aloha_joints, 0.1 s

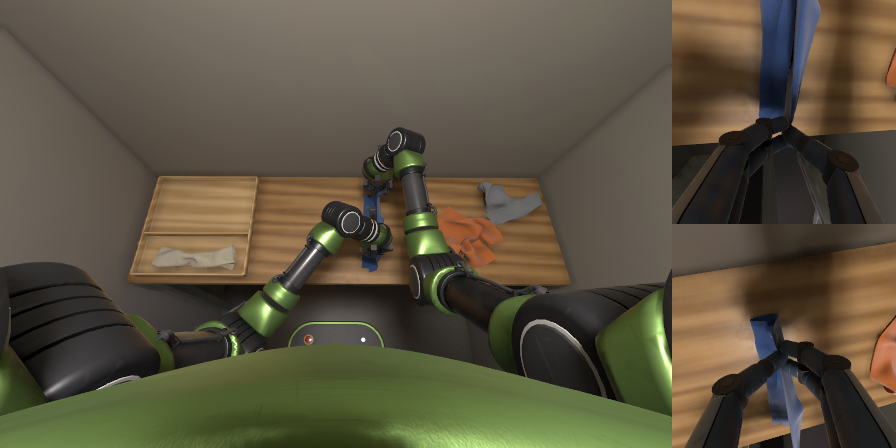R joints -5 17 79 31 -90 102, 579 -139 101, 0 -15 -99, -8 -99 15, 0, tips 0 -6 145, 12 4 147, -12 4 147. L joints -39 -1 101 40 -72 120, 366 -116 109, 0 -15 -99, -8 -99 15, 0, tips 0 8 145, 12 -3 147, -12 -3 147. Torso joints 795. Base. Head 0 66. Camera 94 -1 918, 41 0 -91, 0 -100 0
[-0.678, -0.023, 1.758, 0.706, -1.254, 2.102, 0.00, 0.000, 0.008, 0.145, 0.012, -0.003, 0.147, -0.012, -0.003, 0.147, -0.093, 0.305, 1.383, 0.538, -1.568, 1.775, 0.00, 0.000, -0.006, 0.145, 0.012, 0.004, 0.147, -0.012, 0.004, 0.147, 0.795, 0.000, 0.000, 0.000, 0.001, 1.150]

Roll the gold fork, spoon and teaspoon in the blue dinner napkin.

[-0.652, -0.044, 1.792, 0.737, -1.267, 2.083, 0.00, 0.000, -0.009, 0.138, 0.012, 0.011, 0.140, -0.012, 0.010, 0.141, -0.118, 0.310, 1.393, 0.509, -1.574, 1.803, 0.00, 0.000, 0.011, 0.137, 0.012, -0.009, 0.141, -0.012, -0.008, 0.141, 0.795, 0.000, 0.000, 0.000, 0.002, 1.149]
